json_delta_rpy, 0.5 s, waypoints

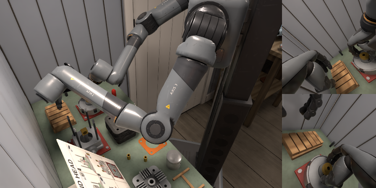R 541 141 76, 0 0 -100, 93 -36 0, 44, tips 17 16 124, 26 77 124, 6 77 125, -13 41 65. L 600 280 159, 13 -11 -99, -75 65 -17, 30, tips 17 -24 123, 26 -70 125, 6 -70 124, -13 -40 67. Base. Camera 103 783 743, 20 -72 -66, -97 -25 -2

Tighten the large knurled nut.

{"right": {"position": {"x": 0.4, "y": 0.1, "z": -0.2}, "rotation": {"roll": 0.0, "pitch": 0.1, "yaw": 12.8}, "grip": 0.47, "thumb": {"thumb_x": 0.1, "thumb_y": -0.1, "thumb_z": 0.0}, "index": {"index_x": 0.4, "index_y": 0.0, "index_z": 0.0}, "middle": {"middle_x": 0.0, "middle_y": 0.6, "middle_z": 0.2}, "ring": {"ring_x": -0.1, "ring_y": 0.0, "ring_z": 1.2}}, "left": {"position": {"x": 0.0, "y": 0.0, "z": 0.1}, "thumb": {"thumb_x": 0.1, "thumb_y": 0.1, "thumb_z": 0.0}, "index": {"index_x": -0.3, "index_y": -0.1, "index_z": 0.0}, "middle": {"middle_x": 0.0, "middle_y": -0.1, "middle_z": 0.0}, "ring": {"ring_x": -0.5, "ring_y": 0.0, "ring_z": 0.1}}, "base": {"forward": -0.1, "left": 0.0, "turn_left": 0.0}}
